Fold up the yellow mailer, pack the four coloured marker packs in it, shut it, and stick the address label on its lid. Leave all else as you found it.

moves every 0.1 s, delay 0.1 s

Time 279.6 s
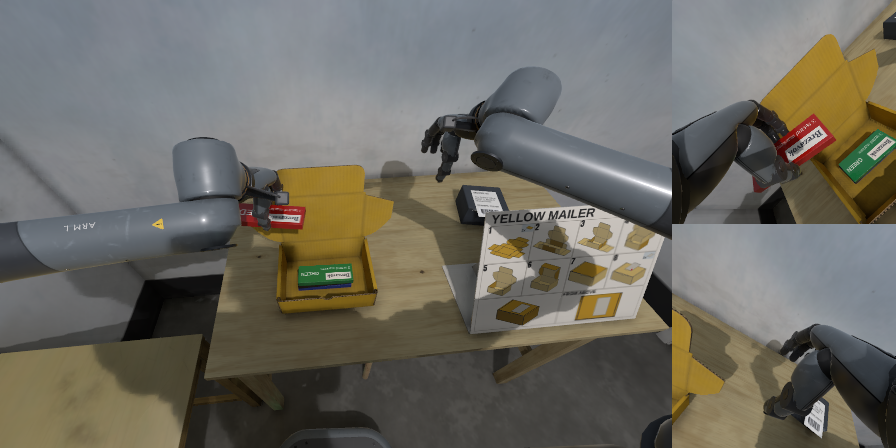C548 R553588380487599507497492600073t517502623i528591624m506592625r483591621e618553282 L471601352499600505492505400043t517483624i526424625m506424625r485424621e386555288 E498549

R485513513498499504500 L535534490503492500500i499521495r499504500
R485513513498499504500 L534536492502492500500i499521495m500514496r498503500
R485513512498499505500 L532540494501493500500i499521495r498503500
R485513512498499505500 L527544497501495500500i499521495r499504500
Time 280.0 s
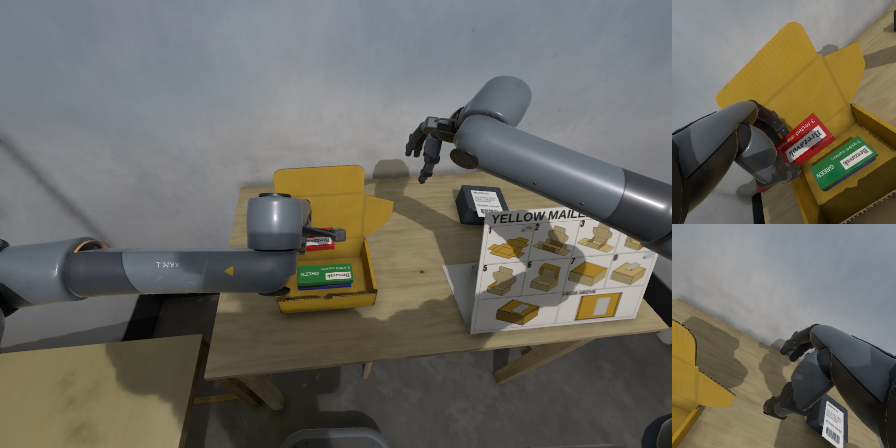C548 R546593386481598503496496600073t517502623i528591624m506592625r483591621e613558289 L486617348498600508504508400043t517483624i526424625m506424625r485425621e399569297 E498549

R485513512498499504500 L521546501501497500500i499521495r499504500e524524508
R484512511498499504500 L515546503i499521495r499504499e520520504
R485512511498499505500 L511547505i499521495r499504499e517520500
R486513512498499505500 L507541504500500500500i499521495r499504499e513518498
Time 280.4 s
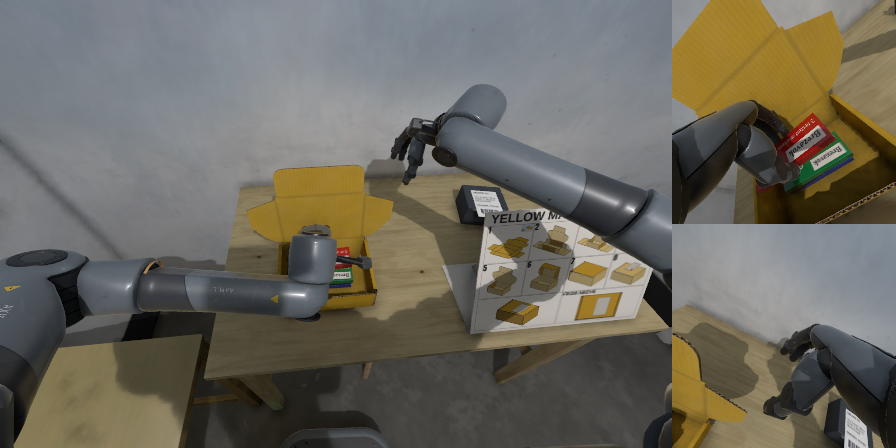C548 R540599391474597500494499600073t517502623i528591624m506592625r483591621e608562294 L494637349497600508507508401043t517483624i526424625m506424625r485426621e409579299 E498549

R485514512499499505500 L503528502i499521495r498503500e507511498
R488510509499499503500 L500515501i499521495r498503500e502505498
R494504504 Li499521495r498503500
Li499521495r498504500
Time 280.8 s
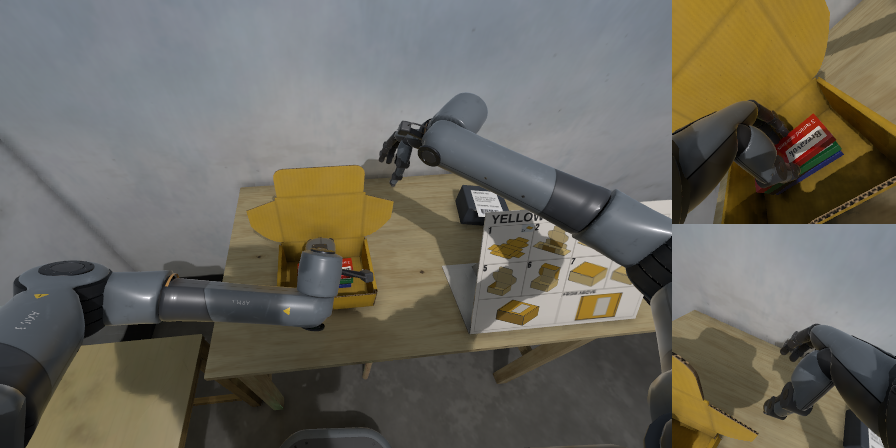C548 R535603395470595497493501600073t517502623i528591624m506592625r483591621e603565297 L495646350497600508507508401043t517483624i526424625m506424625r485425621e411582299 E498549

Li499521495r498504500
Li499521495r498504500
L500501500t502479496i500511498m500507498r499502500
Lt501500500i500501500m500501500r500500499
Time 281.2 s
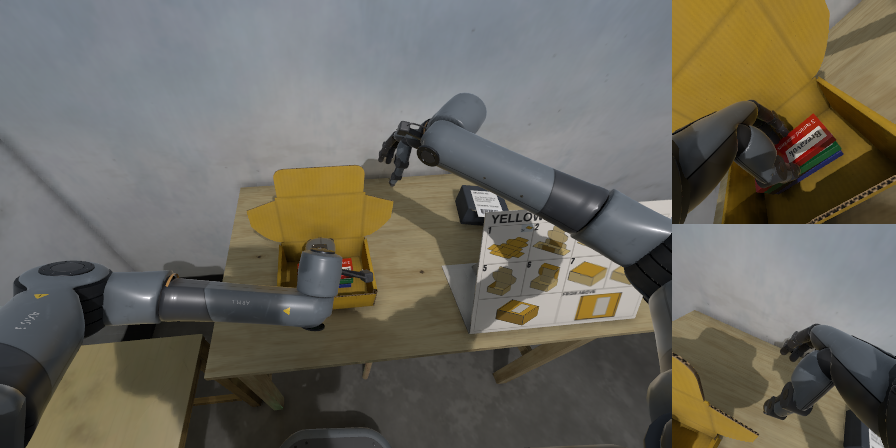C548 R535603395470595497493501600073t517502623i528591624m506592625r483591621e603565298 L494645350497600508507508401043t517483624i526424625m506424625r485425621e411582299 E498549

Lt500501500i500499500m500499500r500499500
Lt500501500i500499500m500498500r500498500
Lt500500499i500498500m500498500r500497501
Lt500501500i500497500m500497500r500497500
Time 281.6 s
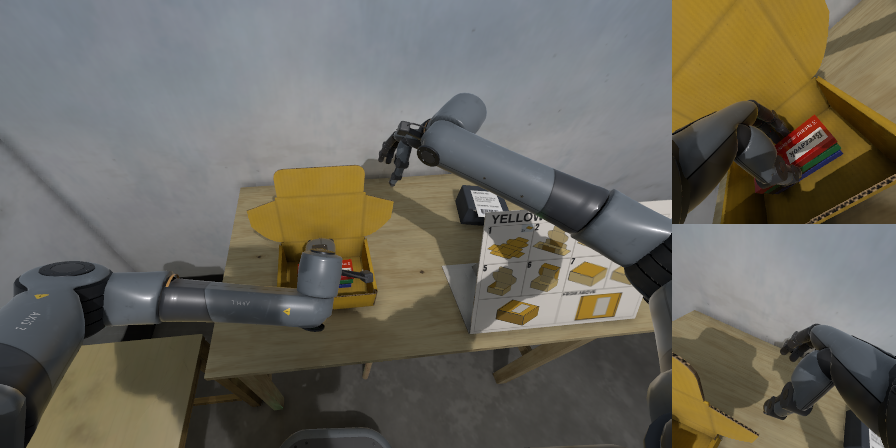C548 R535603395470595497493501600073t517502623i528591624m506592625r483591621e604565298 L495646350497600508507508401049t517486624i526421625m506421625r485424621e411582299 E498549

Lt500508500i501492500m500493500r499492500
Lt500512500i501488500m500488500r499488500
Lt500509500i501492500m500492500
Lt500503500i500497500
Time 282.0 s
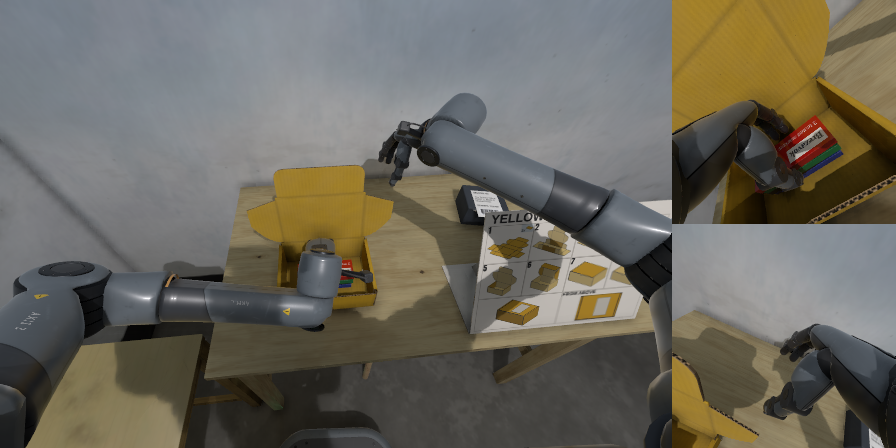C548 R535603395470595497493501600073t517502623i528591624m506592625r483591621e604565298 L495646350497600508507509401070t517496624i527410625m506411625r484412621e411582299 E498549

hold
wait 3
R499508499 L500483501498504499500t500494500i500504500m500505500r500505500
R498516498 L500470502496509499500t500489500i499509500m500511500r501510500
R497520499 L495477505494511499500t499488500i499510500m500512500r501511500
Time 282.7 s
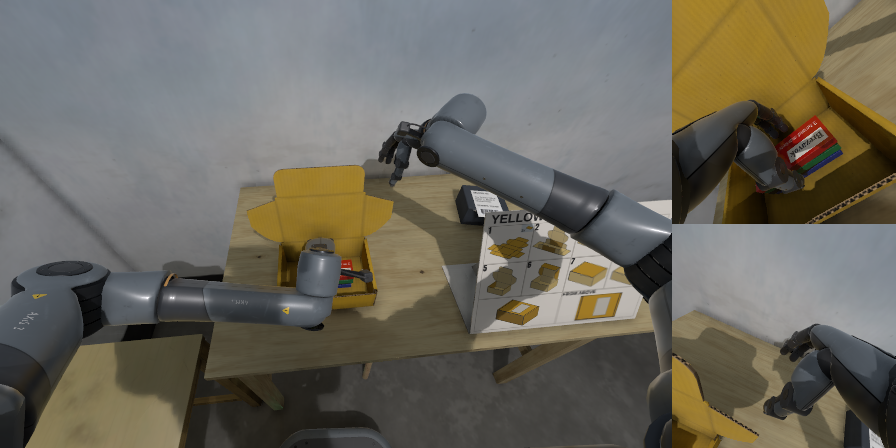C548 R535606394470595497493501600073t517502623i528591624m506592625r483591621e603567297 L495641350498600507503507400064t517493624i527413625m506413625r484413621e408579299 E498549

R497519500 L490493508494511499500t500489500i499510500m500512500r501512500
R497520499 L491504510496507499500t500490500i499511500m500506500r500505500
R497521498500500501500 L496509511t500498500i499506500m500506500r501506499e498496501
R497520498 L499511509t500498500i500505500
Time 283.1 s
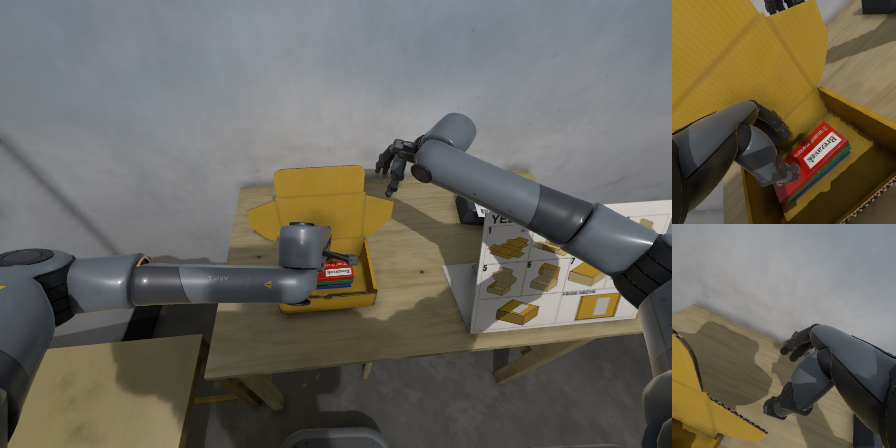C548 R533614394470595497493501600073t517502623i528591624m506592625r483591621e602571297 L492639354500600500490500400037t517480624i526426625m506426625r485425621e405575299 E498549

R497519497 L500511507i500503499m500502499
R496519497 L499512504t500492499i499506499m500503499
R495518497 L499512501t500500499i500501500m500501500
R497511498e499502500 L499508500t500495499i500502500m500501500
